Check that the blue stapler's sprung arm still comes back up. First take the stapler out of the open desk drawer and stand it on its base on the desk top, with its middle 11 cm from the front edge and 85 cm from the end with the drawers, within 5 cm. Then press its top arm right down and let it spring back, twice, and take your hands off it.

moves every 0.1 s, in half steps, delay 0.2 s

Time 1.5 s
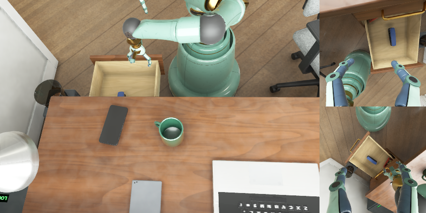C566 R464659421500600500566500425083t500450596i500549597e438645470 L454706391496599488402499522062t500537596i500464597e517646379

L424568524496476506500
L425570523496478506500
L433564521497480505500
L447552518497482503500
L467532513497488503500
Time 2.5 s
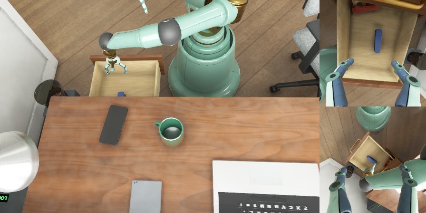C566 R464659421500600500566500425083t500450596i500549597e438645470 L430727398495598482400495498062t500537596i500464597e491666395

hold
L506496500
hold
hold
hold
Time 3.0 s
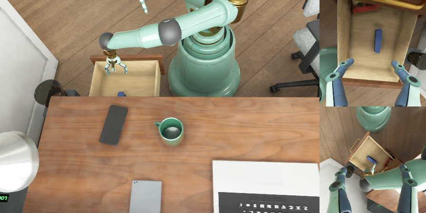C566 R464659421500600500566500425083t500450596i500549597e438645470 L430727397495598482400495498062t500537596i500464597e492665395

R502504499 L500502500
R502514499e496518495 L500514500e495526497
R500528500e494534494 L503530501e496544489
R500542500e491546492 L503542501502500499500e495556485
R502552499500500500500e487552494 L503550501e495562485
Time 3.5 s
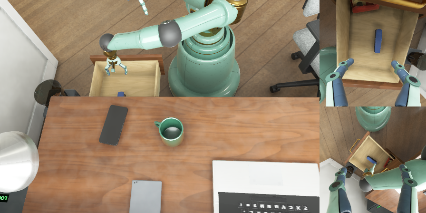C566 R464664421500600500566500425083t500450596i500549597e437649470 L430732397495598482400495498062t500537596i500464597e491670393

R502552499e487550494 L503552501e493562485
R503544501e489546493 L502546499500500500500e494554487
R503540501e491544492 L502540499e494550487
R503538501e491544492 L503536501e496550487
R503536501e491542492 L503536501e496548487
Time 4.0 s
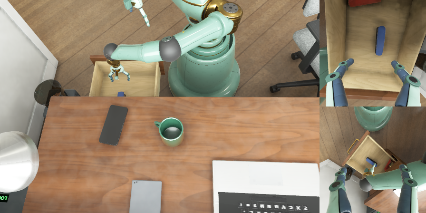C566 R464677421500600500566500425083t500450596i500549597e434661468 L430746397496598483400495498062t500537596i500464597e490684389

R503536501e491542492 L503534501e494546487
R503538501e491544492 L503538501e496550487
R503538501e491544492 L503538501e495552485
R503536503e491544492 L502534499e495552485
R503530503e493540492 L504526501e497550484
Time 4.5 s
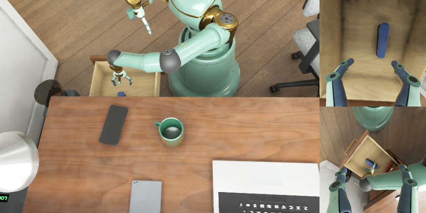C566 R464688421500600500566500425083t500450596i500549597e432672467 L430757397496598483400495498062t500537596i500464597e490696385

R505516503e497526492 L503514501498500501500e498540488
L503502501
hold
hold
hold
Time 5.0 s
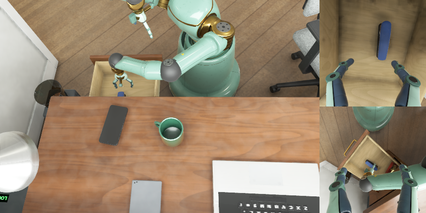C566 R464691421500600500566500425083t500450596i500549597e432677466 L430759398495598482400495498062t500537596i500464597e490703382

hold
L490518495
R503498501 L477540489
L468552486
L465556484
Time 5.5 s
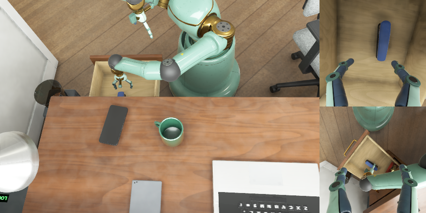C566 R464691421500600500566500425083t500450596i500549597e432677466 L428763396496598482400495498062t500537596i500464597e488707384

L468560486500498500500
L472562486
L482562489
L490560491
L498550494
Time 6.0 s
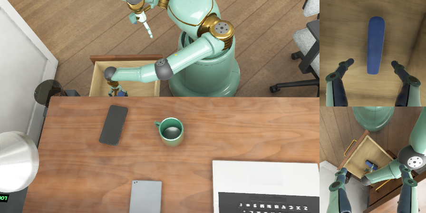C566 R464691421500600500566500425083t500450596i500549597e432677466 L419782392496598483400496497062t500537596i500464597e481720394

L501536497
L504518499
hold
hold
hold
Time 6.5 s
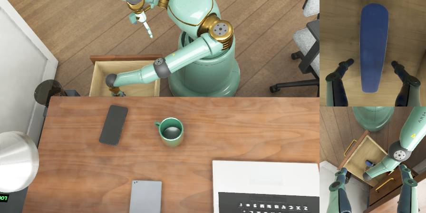C566 R464691421500600500566500425083t500450596i500549597e432677466 L418789391496598482400495497062t500537596i500464597e480727400

hold
hold
L505496503
hold
hold
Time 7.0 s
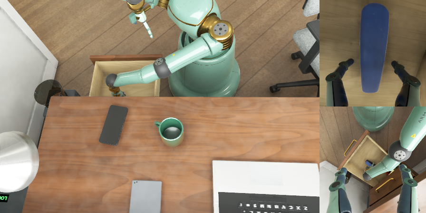C566 R464691421500600500566500425083t500450596i500549597e432677466 L418789391496598482400495497062t500537596i500464597e480727399

hold
L505496503t500487500i500512500
L505494503
L505494503i500512500
Li500512500
